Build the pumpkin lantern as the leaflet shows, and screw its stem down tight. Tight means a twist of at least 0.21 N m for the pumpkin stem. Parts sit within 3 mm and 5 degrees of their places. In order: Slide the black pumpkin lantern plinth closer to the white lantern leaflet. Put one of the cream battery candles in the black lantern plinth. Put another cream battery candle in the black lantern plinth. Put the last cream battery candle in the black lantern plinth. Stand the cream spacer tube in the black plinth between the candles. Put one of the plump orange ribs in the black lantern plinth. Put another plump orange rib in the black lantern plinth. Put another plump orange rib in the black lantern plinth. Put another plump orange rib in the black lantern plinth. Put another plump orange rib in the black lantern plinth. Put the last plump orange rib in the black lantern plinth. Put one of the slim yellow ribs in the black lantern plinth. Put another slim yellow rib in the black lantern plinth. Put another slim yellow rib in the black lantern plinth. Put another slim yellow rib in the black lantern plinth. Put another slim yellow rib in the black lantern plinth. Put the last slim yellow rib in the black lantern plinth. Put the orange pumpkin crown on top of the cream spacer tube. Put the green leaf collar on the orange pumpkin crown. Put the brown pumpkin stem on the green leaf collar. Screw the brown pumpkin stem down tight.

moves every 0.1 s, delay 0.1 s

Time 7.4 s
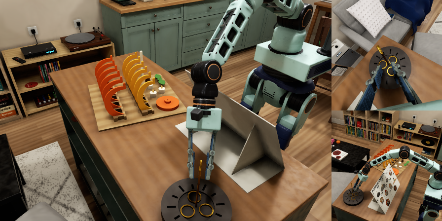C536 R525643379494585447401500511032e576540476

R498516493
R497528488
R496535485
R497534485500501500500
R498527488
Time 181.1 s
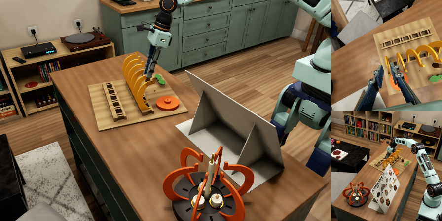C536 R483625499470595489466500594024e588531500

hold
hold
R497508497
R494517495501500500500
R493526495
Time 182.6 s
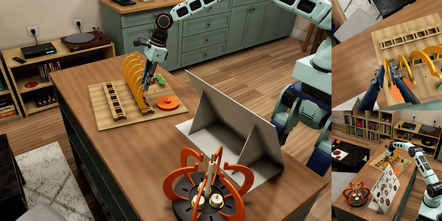C536 R479640497469595490466499594013e582542500

hold
hold
hold
hold
R500493500
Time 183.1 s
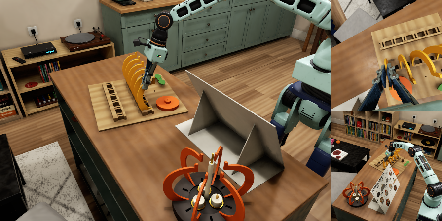C536 R479640497469595490466499594005e582542500

R500486499
R501480499
R502479497500499500500
R505481489499497500500
R510483479498495500500
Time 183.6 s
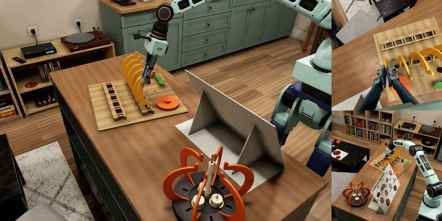C536 R480631496469595489465499594005e584538499

R517480467497492500500
R522476458497490500500
R524474453496489499500
R524473451496488499500
R524473452495487499500
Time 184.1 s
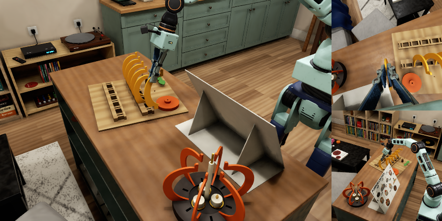C536 R490619476472594479450504586005e591525496

R524473452495488499500
R523473452496488499500
R523473450496488499500
R523474449495488498500
R523474450495488499500
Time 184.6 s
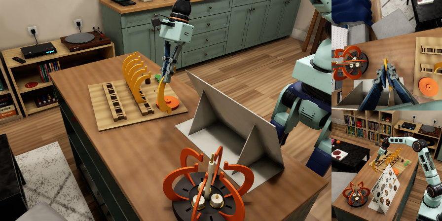C536 R503605449479592467432511573005e599515492

R522474450495488499500
R522474450496488499500
R521475450496488499500
R521476448496488499500
R519478448496489500500
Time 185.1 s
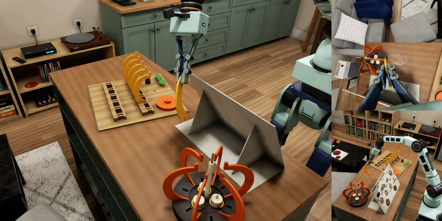C536 R514591422489589456418517555005e602511486

R519479446495488500500
R517482446495489500500
R515486448496490500500
R513492451497490501500
R511497456498491502500
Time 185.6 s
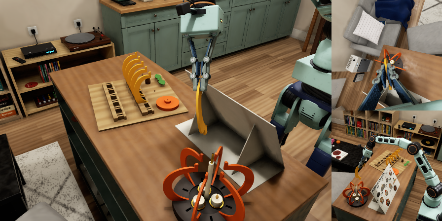C536 R523582394498586449409520536005e600515476

R508502460498493502500
R507507463498494502500
R505514465499493503500
R504521466501493503500
R504528471502494503500
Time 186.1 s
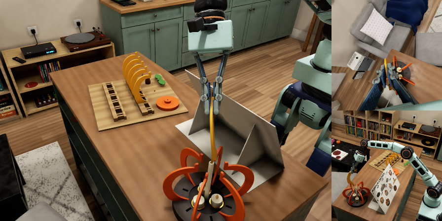C536 R527586373503585448404516522005e596523464

R504533476503494504500
R504536480504493504500
R504541482505492504500
R505548484506491505500
R506552487507491505500
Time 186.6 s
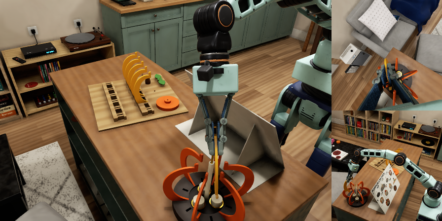C536 R530606361504589455401509509005e593536451

R507553490507491505500
R506550492507491505500
R505538495505493504500
R503525497503495503500
R502512499
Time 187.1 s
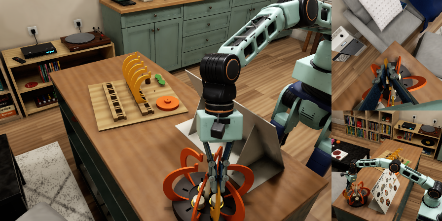C536 R533630356503594466400501494005e593549441

hold
R500500500501500500500
hold
R500500500500500500500
hold
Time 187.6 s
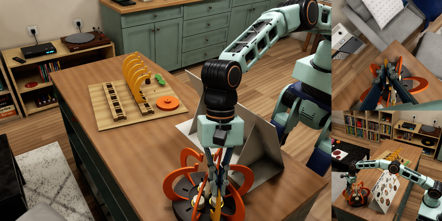C536 R533633356503595468400500492005e593551439

hold
hold
R501501500
R503502501500500501500
R502504501
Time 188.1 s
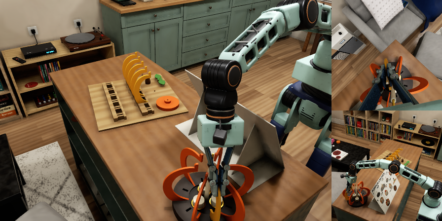C536 R534633356502595467400500492005e593550439

R500504500
R500505500
R500504499
R500502500
R500502500
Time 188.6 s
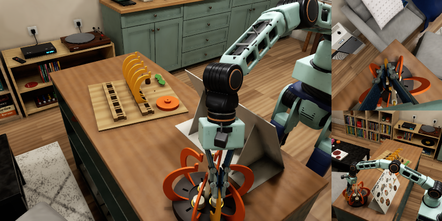C536 R534635356502595467400499493005e593550440

R500503500
R500505500
R500506500
R500506500
R500504500
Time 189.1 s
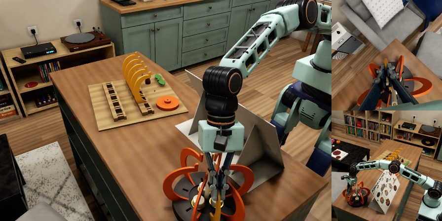C536 R534637356502595467400499493005e593551440

R500503500
R500503500
R500503500
R500502500
R500502500
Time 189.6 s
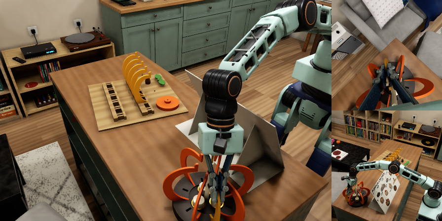C536 R534639356502595467400499492005e593552440

R500503500
R500503500
R500504500
R500505500
R500500500
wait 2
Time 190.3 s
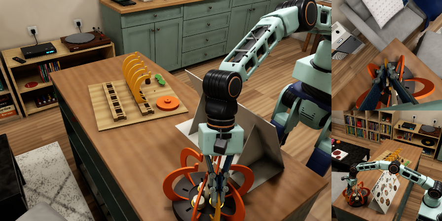C536 R534639356502595468400499492005e593552439

hold
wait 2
R500501500500500500514
R500501500500500500511
hold
hold
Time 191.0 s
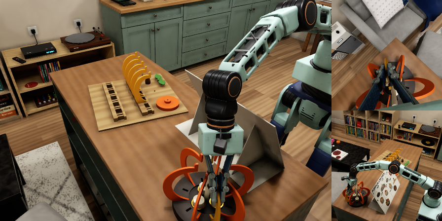C536 R534639356502595467400499493011e593552440

hold
hold
hold
hold
R500489500
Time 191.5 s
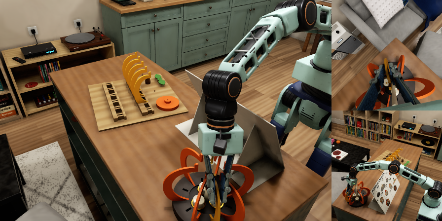C536 R534639356502595467400499493017e592552440

R499479501
R497474505500503500500
R493475510500506500507
R488473516499509499500
R484470523499512499500
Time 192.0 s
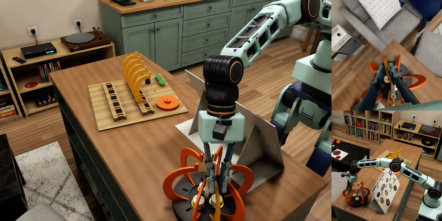C536 R532630358500594467400499497018e594545442

R480472530499514499500
R478476535499514500500
R477483540499514500500
R476486544499514500500
R477490550500514499500
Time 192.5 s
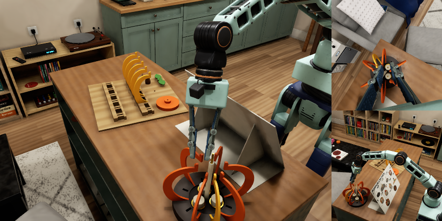C536 R522616375492594466402500522024e594532453

R478494553500514499500
R478498555500514500500
R478501557501513500500
R479503558501512500500
R480504558501512500500
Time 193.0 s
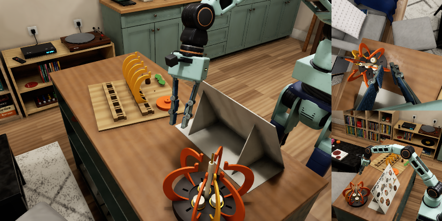C536 R510613404484593469411500546024e595523467

R480504559501512500500
R481505558500512499500
R481507558500512499500
R481507560501512500500
R483507558501511500500
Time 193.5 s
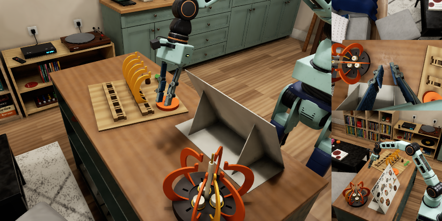C536 R499616436478594473424501565024e594521480

R483507559501511500500
R482508559501511499500
R481507559500512499500
R482507558500512500500
R483507558501511500500
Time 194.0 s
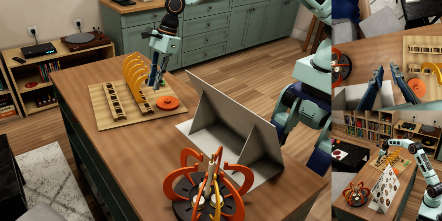C536 R489620468474594479440501580024e591525491

R483508559501511500500
R482508560501511500500
R483507556501511500500
R484507552500510500500
R488506539500508500500
